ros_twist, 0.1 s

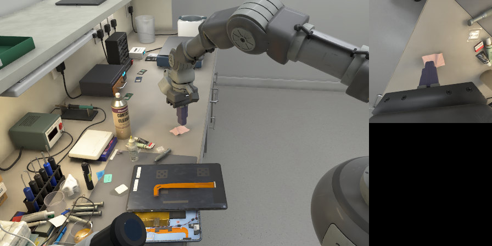R 115 -630 790, 4 1 -100, 100 -3 4, 0. Camera 610 59 1348, -49 -67 -56, -80 60 -1

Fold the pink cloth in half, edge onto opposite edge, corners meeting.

twist: {linear: {x: 0.001, y: -0.004, z: 0.004}, angular: {x: 0.00, y: 0.00, z: 0.00}}
gripper: {position: 0.000}
